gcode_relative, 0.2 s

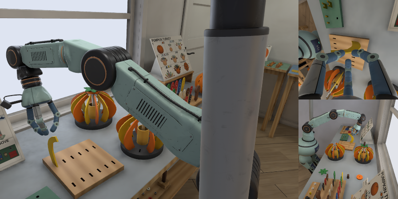R 540 102 154, -42 4 -91, 74 -57 -37, 21, tips 0 -19 147, 16 9 147, -16 9 147. Base. Camera -90 413 564, 53 -75 -40, -80 -60 8

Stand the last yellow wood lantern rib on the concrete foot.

G91 G1 X-1.4 Y0.7 Z-2.7 A-0.1 B0.1 C-0.3 S20.9
